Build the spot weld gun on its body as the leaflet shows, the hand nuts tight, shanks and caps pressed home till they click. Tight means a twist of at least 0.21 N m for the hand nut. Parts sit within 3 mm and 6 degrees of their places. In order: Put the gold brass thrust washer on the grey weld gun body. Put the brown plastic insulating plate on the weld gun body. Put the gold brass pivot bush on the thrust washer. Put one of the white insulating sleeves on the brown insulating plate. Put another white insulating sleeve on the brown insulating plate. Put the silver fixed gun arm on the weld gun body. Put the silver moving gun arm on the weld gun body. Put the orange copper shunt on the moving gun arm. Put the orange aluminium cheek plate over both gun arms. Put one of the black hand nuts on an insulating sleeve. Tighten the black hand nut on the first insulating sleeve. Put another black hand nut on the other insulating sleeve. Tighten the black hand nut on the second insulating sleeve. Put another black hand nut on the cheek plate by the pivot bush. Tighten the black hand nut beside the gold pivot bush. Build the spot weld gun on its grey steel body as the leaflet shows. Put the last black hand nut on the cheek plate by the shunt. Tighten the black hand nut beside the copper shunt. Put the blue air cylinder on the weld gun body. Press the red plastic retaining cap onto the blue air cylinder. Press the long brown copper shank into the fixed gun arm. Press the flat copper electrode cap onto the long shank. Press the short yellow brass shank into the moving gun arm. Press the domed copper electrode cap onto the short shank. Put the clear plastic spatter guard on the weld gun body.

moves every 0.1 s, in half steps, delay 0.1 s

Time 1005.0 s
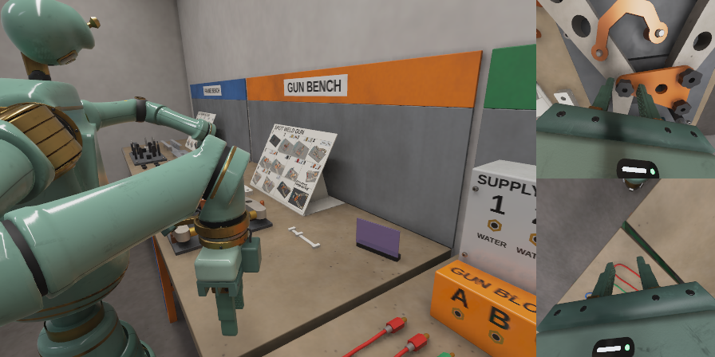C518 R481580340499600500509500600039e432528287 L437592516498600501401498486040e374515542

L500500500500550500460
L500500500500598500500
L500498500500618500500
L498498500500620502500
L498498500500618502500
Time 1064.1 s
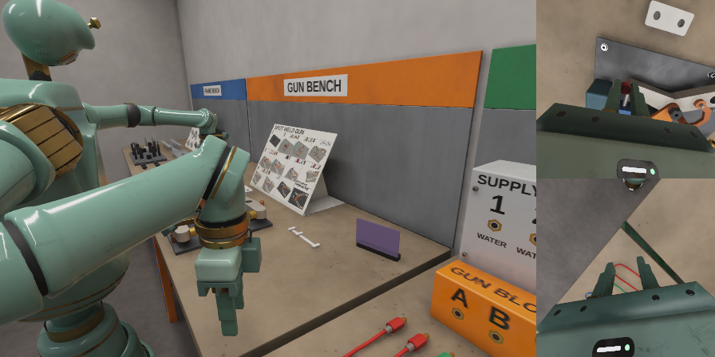C518 R481580340499600500509500600039e432528287 L432585550501600500547499412016e362520544

L414478444
L414480444498502502500
L414482444
L411490446
L415500450
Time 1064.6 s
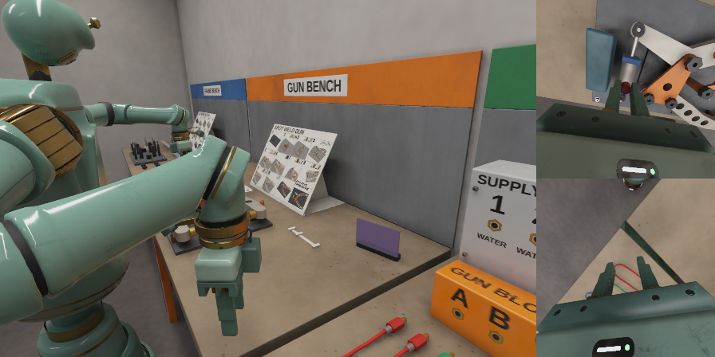C518 R481580340499600500509500600039e432528287 L409579535502600500547499412016e339518544

L439516466
L467528481
L487536492
L495536495
L498522498
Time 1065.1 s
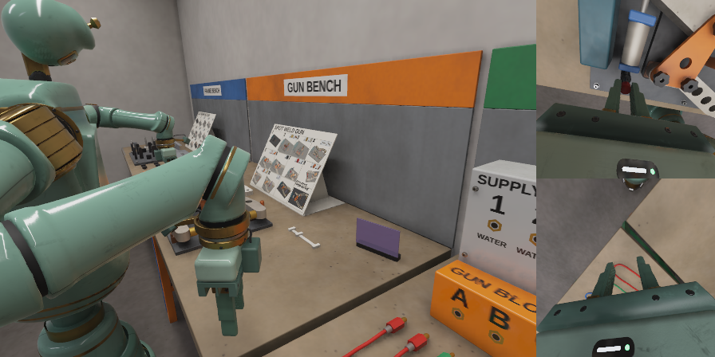C518 R481580340499600500509500600039e432528287 L398586528500600498547499412016e328519541

hold
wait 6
L498500500
L498502500
L498504500
L498506500
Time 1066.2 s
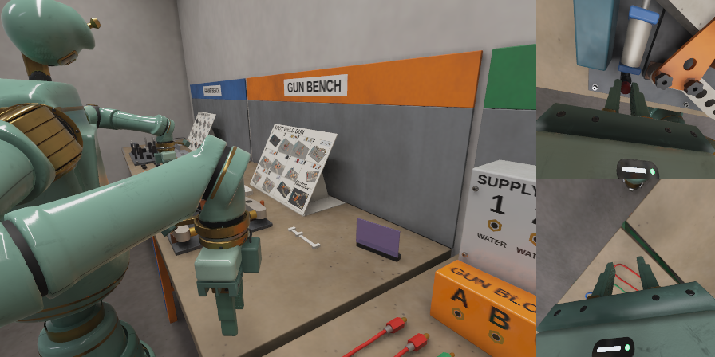C518 R481580340499600500509500600039e432528287 L398587528501600499547499412016e327519541

L500508500
L500510500
L498510500
L498508500
L498508500
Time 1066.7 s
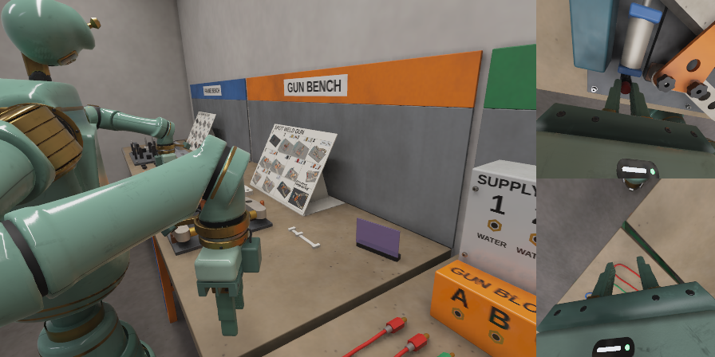C518 R481580340499600500509500600039e432528287 L398590528501600499547499412016e328520541

L498510500
L498510500
L498512500
L498516500
L498516500
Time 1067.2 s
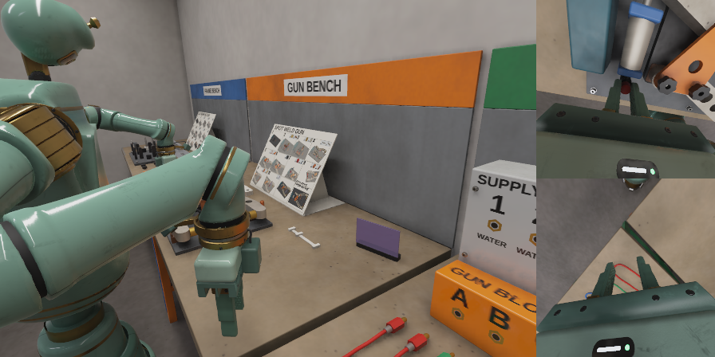C518 R481580340499600500509500600039e432528287 L398591528501600499547499411016e328520542

L498500500
hold
hold
hold
hold
